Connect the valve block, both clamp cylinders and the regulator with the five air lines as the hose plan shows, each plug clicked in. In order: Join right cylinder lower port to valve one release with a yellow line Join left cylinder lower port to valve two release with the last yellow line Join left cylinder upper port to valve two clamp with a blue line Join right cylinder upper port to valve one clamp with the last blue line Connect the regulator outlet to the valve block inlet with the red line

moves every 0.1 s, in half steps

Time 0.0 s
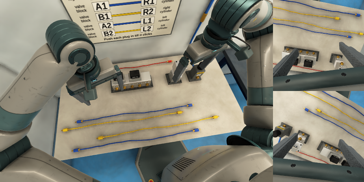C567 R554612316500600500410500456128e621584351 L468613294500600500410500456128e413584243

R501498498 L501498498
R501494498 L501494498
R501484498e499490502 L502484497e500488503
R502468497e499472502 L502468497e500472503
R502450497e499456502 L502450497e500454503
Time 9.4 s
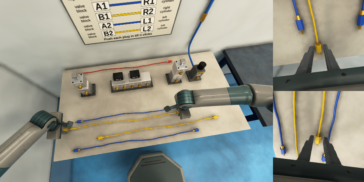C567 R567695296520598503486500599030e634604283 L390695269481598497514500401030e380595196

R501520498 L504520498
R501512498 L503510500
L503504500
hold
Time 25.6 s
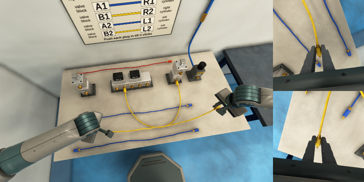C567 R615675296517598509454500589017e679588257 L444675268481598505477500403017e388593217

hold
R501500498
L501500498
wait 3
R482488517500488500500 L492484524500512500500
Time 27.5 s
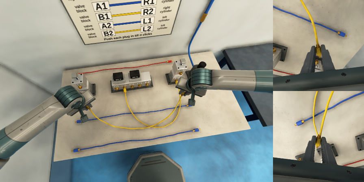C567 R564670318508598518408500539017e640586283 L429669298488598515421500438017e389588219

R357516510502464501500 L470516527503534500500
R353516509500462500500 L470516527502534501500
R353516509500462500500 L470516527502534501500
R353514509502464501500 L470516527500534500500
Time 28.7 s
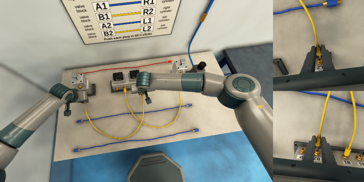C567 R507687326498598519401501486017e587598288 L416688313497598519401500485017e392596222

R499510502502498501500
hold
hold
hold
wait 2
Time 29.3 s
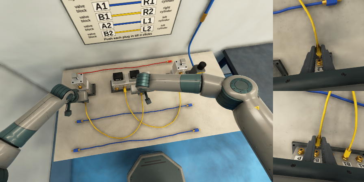C567 R506689326497598520401500486017e587600288 L416690314497598520401500486017e392597223

R504496498 L504496498
R505496496 L504494498
hold
R504496498 L504494498
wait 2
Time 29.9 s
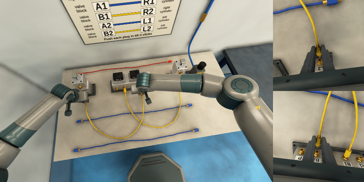C567 R506688326497598520401500486017e587599288 L416689314497598520401500486017e392597223

hold
R499498512 L502498507
R495498524 L502500517
R494500528 L503500520
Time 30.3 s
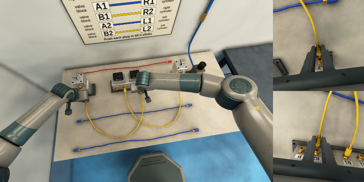C567 R506688329498598519401500486017e586600288 L416689315497598520401500486017e393597224

R496500522 L502500517
R498502513 L502500511500500500500
R500500507502500501500 L501500508
R501500508 L501498508
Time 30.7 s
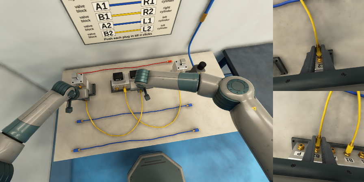C567 R505689331497598520401500486017e584600288 L416690317497598520401500486017e394598226

R502500511 L500498510
L501498508
R501500508
hold
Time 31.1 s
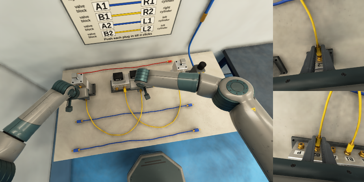C567 R505689332497598520401500486017e583600288 L416690318497598519401500486017e395598227

hold
hold
R500500510 L502498511
R500500517 L501498518
R500500520 L500498520
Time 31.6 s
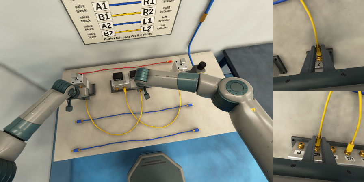C567 R505689333498598519401500486017e583601287 L416690319497598519401500486017e396598228

R499500522 L500498520
hold
L500498513
R500500503 L502498501
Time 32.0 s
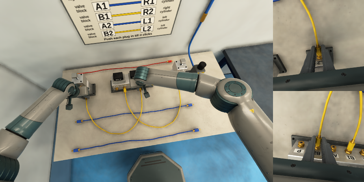C567 R505689334498598519401500486017e581601287 L416690320497598518401500485017e397599229

R502500494 L503498492
R503500492 L503498490
hold
hold
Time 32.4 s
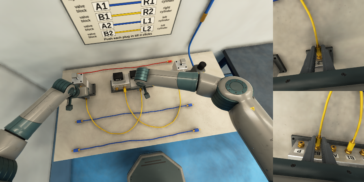C567 R505689334497598520401500486017e583600288 L416690320497598520401500486017e396598228

hold
R504500495500500500514 L504496491498500499515
L504496491498500499514
hold
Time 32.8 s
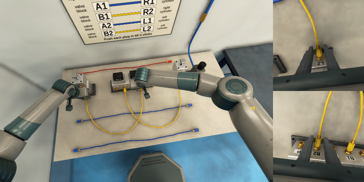C567 R505689333497598520401500486031e583600288 L416690319498598520401500486031e395598227

hold
hold
hold
hold
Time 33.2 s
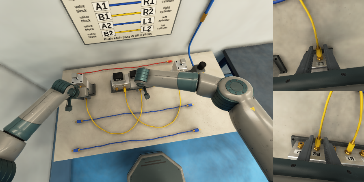C567 R505689333497598520401500486031e583600288 L416690319498598519401501486031e395598227

R514468488500506500500 L501470488502494501500e496482499
R527444478500512500500 L500444477502488501500
R550440470500526500500 L497440468500474500500
R568458466499536502500 L496456459500462500500
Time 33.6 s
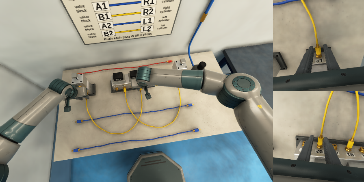C567 R508683331498598520400500492031e588596289 L415684317496598520402500480031e393594225

R581478469499544502500 L496478459499454502500
R587490471497548500500 L493488460499452502500
R589496472498550499500 L494492461500452500500
R589496472498550499500 L493492460500452500500
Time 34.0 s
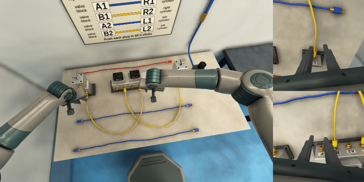C567 R522680326503598520402499518031e600594290 L414681310491598518411500454031e391593221

R586496472500548500500 L494492458500450500500
R586494472500548500500 L494492458500450500500e494494491
R588496473498548499500 L495494456498450499500
R589500472498550499500 L491496458500450500500
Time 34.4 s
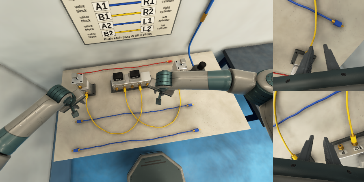C567 R536679322508598518411499545031e611593290 L413680304486598515428500431031e389592218

R589502472498550499500 L493500460500452500500
R589504472500548500500 L492500461500452500500
R589504472500548500500 L494500461500452500500
R590506470498548499500 L494502461500450500500
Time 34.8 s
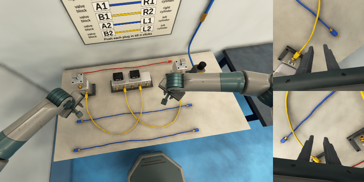C567 R550680318513598515427499568031e622594288 L411680297483598510450500413031e387593215

R588506469498548499500 L494504461500450500500
R590508470498548499500 L494506461500450500500
R589510472500548500500 L494508461497452500500e498500496
R589510475500550500500 L496510459497452500500
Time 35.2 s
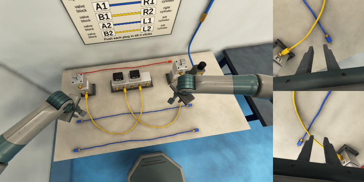C567 R565682313517598511448500586031e634595285 L410682291481598505477500403031e386594213

R590512473500550500500 L496512459500452500500
R590514473500548500500 L496514459500452500500
R581514476500542500500e556506475 L495512464500456500500
R567512478500536500500 L496510469500464500500
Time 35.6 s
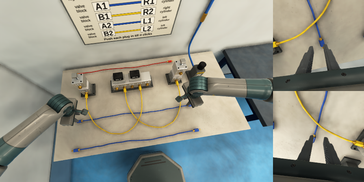C567 R579684309519598506474499596031e645597280 L409684285480598499504500400031e386594212

R548508483498526499500 L497506478500474500500
R533506490498518499500 L498504483500482500500
hold
R510500497500504500500
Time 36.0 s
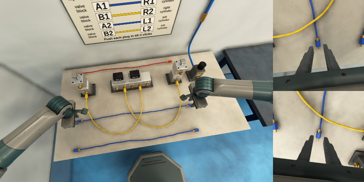C567 R586686307520598503486500599031e650597278 L408685282481598497517500401031e385595210

hold
hold
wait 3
R500500497
hold
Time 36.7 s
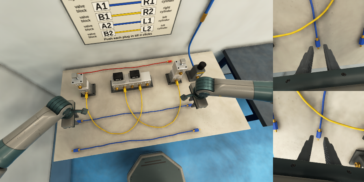C567 R586686307520598503487500599031e650597277 L408685282481598497517500401031e385595210

hold
hold
R501520498 L501518498
R501540498 L500538500500504500500
R503554500 L500550500
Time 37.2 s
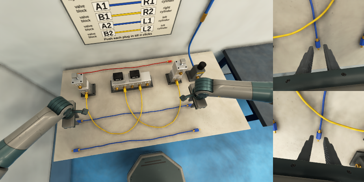C567 R586688307520598503486500599031e650599278 L408688282481598497517500401031e385596211

R503550500 L500548503
R503540500 L503540500502502501500
R503530500 L503530500e508508513
R501520498 L502520497e506502512
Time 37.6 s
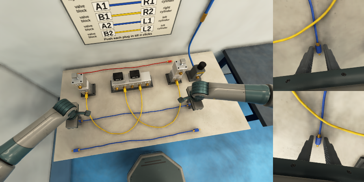C567 R586696307520598503486500599031e649603277 L408696282480598497515500401031e387600212

R501512498 L501512498e504500508
R501508498 Le504506505
hold
R501500498
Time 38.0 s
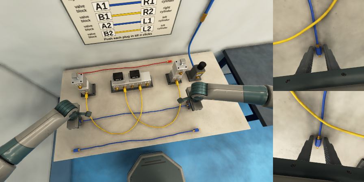C567 R586698307520598503487500599031e648604277 L408698282480598497515500401031e387600212

R501498498500500500469 L502498497500500500469
hold
hold
hold
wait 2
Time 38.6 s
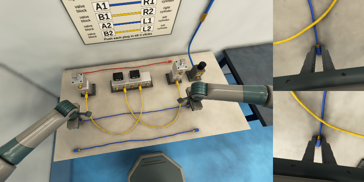C567 R586698307520598503487500599017e648604277 L408698282480598497515500401017e387600212

R499464502500492500500 L503462502500510500500
R496430505500482500500 L504428508500520500500
R487398510502468501500 L505398516500532500500
R480390513500460500500 L506392519500540500500
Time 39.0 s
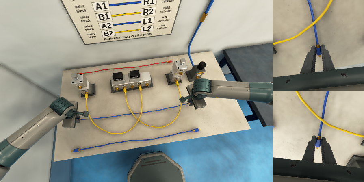C567 R584687309519598505475499597017e649599278 L409687284480598500503500400017e386596211

R475406516500458500500 L504408521500540500500e498462503
R476430515498464499500 L501430518500536500500
R484460511500476500500 L499460512
L499480504499512502500
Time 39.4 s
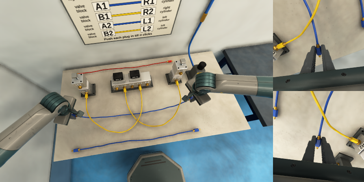C567 R581676311518598509457500590017e648592279 L409676287481598504484500401017e385591210

hold
hold
R502498497 L501496498500500500500
L501496498
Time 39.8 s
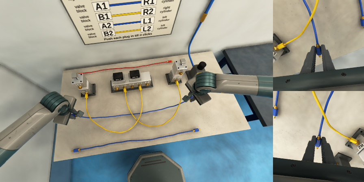C567 R581676311518598509456500590017e648592279 L409676287480598503483500401017e385591210

hold
R497494500500496500500 L502492501500504500500
R485482504500486500500 L504478508500516500500
R470468510499472502500e472476514 L505464516501528498500
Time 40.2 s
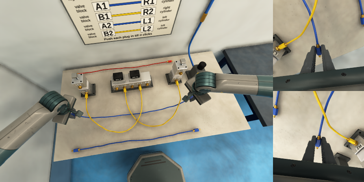C567 R579674312518598510453500588017e648591280 L409674288480598504478500402017e385590210

R455460516499460502500 L506456522501538498500
R444462518500454500500 L504458525500544500500
R430468517500452500500 L505462526500548500500
R415476516500450500500 L507466530500550500500
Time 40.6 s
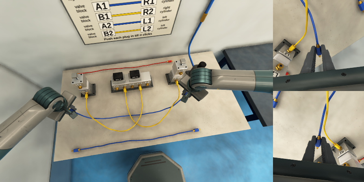C567 R569669315515598513432500573017e642587282 L409668292483598509455500411017e385588210

R402484514500450500500 L510472530500550500500
R389494514502450501500 L513478530500548500500
R377504510502452501500 L516484529500548500500
R367512507502452501500 L516488529500548500500
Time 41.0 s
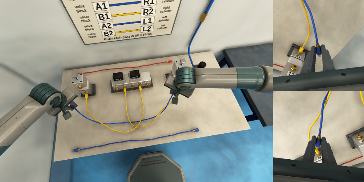C567 R551668317510598517414501551017e628586287 L411665298486598513432500427017e385587211

R360518507502454501500 L517492528502546501500e508494519
R360520507500454503500 L517494528502546501500
R360524507500454503500 L517494528502544501500
R361524505500454503500 L517494528500544500500
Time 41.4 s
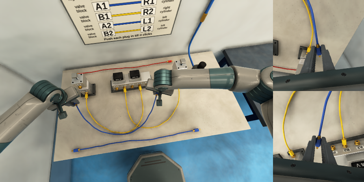C567 R527672319505598518403500526017e608589290 L413664303489598517415500448017e386586213

R360524507502454501500 L518496526500544500500
R361528508502456501500 L517496528500544500500
R367538510502456501500 L514498531500544500500
R384552515502460501500 L512500534501540498500
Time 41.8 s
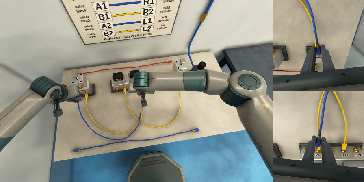C567 R503678320501598519400501501017e587593289 L415664308494598519404500471017e387586216

R416562522503468502500 L511504536501532498500
R446562525503476502500 L507506530502524501500
R472550521503484502500 L505504524502516501500
R486534515 L505500514
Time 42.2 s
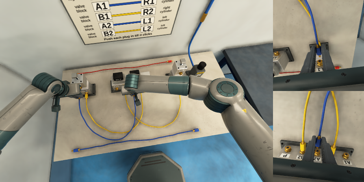C567 R494688324497598520401500487017e575600286 L416665313497598520401500484017e389587220

L502498507500504500500
hold
R501500498500500500500 L501496498
hold
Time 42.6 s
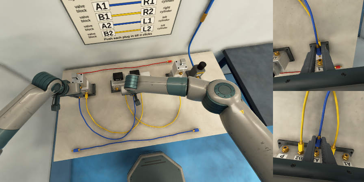C567 R493689325497598520401500486017e574602285 L416665314498598520401500486017e390587220

hold
R501496508 L502496511
R500496517 L502496521
R500496520 L501498526
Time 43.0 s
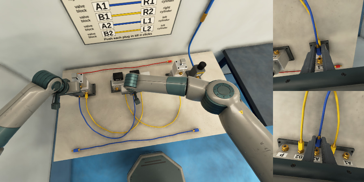C567 R493689327497598520401500486017e573602285 L416665316498598519401501486017e391588222

R501496516 L501500518
R500498510 L500500513e511496518
R500498507 L502500507
R500498507 L501498508
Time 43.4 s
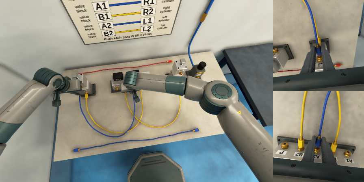C567 R492689329497598520401500486017e572602285 L416666318498598520401500486017e392587224

R500496510 L500498510
L498496509
hold
hold
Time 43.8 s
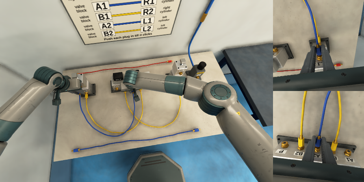C567 R492689330497598519401500486017e571603284 L416666319498598519401501486017e393587225

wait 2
R501496508 L500496510
R500496517 L498496516
R500496520 L498496519
R500498523 L497496520
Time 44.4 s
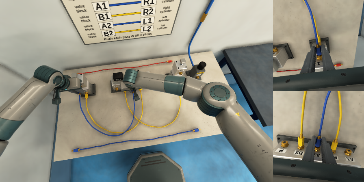C567 R492689331498598518401500486017e569603284 L416665320498598518401501486017e394587227

hold
R501498516
R502498501 L502498501
R503498492 L502498494
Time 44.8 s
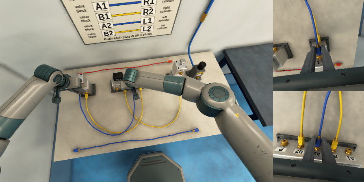C567 R492689332497598519401500486017e569603284 L415665321498598518401500486017e394587227

L502498491
R504496491
hold
hold
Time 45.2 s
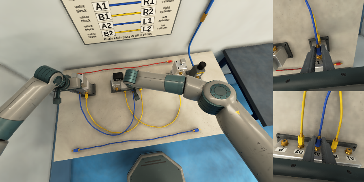C567 R492689332497598520401500486017e571602285 L415666321498598520401500486017e393587226

hold
R505496494498500499515 L502498494499500502515
R505496494498500499514 L502498494499500502514
hold
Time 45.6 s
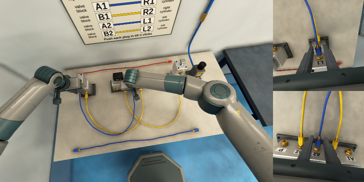C567 R492689331497598519401500486031e571602285 L415666320497598520401500486031e393587226

R502498497
hold
L503498500
hold
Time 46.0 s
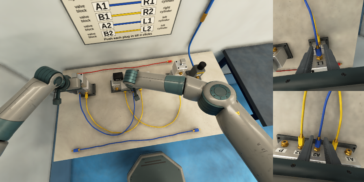C567 R492689331497598519401500486031e570602284 L415666320497598519401500486031e393587226

hold
hold
hold
hold
R512470487502504501500 L504472485500496500500
